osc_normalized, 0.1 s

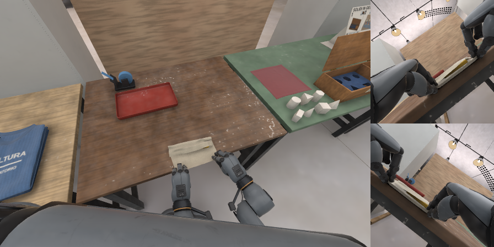R 386 -103 18, 61 44 -66, 54 38 75, 0, tips 15 40 124, 24 50 125, 6 51 125, -14 43 56. L 325 38 17, 73 16 -66, -64 -14 -75, 0, tips 16 -40 125, 24 -51 125, 6 -48 125, -14 -43 57. Base. Head 6 54. Camera 122 7 633, 58 6 -81, 10 -100 0

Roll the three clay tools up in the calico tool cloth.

[0.000, 0.000, 0.006, -0.001, 0.007, 0.000, 1.00, 0.000, 0.000, 0.000, 0.000, 0.000, 0.000, 0.000, 0.000, 0.000, 0.000, 0.000, 0.000, 0.003, 0.000, 0.012, 0.000, 0.007, -0.007, 1.00, 0.000, 0.000, 0.000, 0.000, 0.000, 0.000, 0.000, 0.000, 0.000, 0.000, 0.000, 0.000, 0.000, 0.000, 0.000, 0.000, 0.000]
